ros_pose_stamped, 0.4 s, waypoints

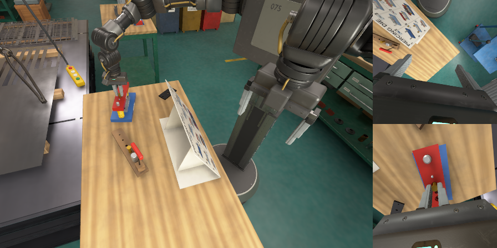R 491 -575 980, 0 0 -100, 72 -69 0, 15. L 510 132 1336, -1 0 -100, 0 100 0, 110. Base. Camera 844 169 1635, -52 -40 -76, -67 74 6
right_pose: {position: {x: 0.4915, y: -0.5747, z: 0.9796}, orientation: {x: 0.920, y: 0.392, z: 0.001, w: 0.001}}
right_gripper: {position: 0.0147}
left_pose: {position: {x: 0.5104, y: 0.1316, z: 1.3355}, orientation: {x: 0.002, y: -1.000, z: 0.000, w: 0.003}}
left_gripper: {position: 0.1100}
base: {forward: 0.0000, left: 0.0000, turn_left: 0.000}

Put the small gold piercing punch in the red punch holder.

right_pose: {position: {x: 0.4915, y: -0.5747, z: 0.9736}, orientation: {x: 0.919, y: 0.394, z: 0.002, w: -0.001}}
right_gripper: {position: 0.0094}
left_pose: {position: {x: 0.5104, y: 0.1326, z: 1.3357}, orientation: {x: 0.006, y: -1.000, z: 0.000, w: 0.002}}
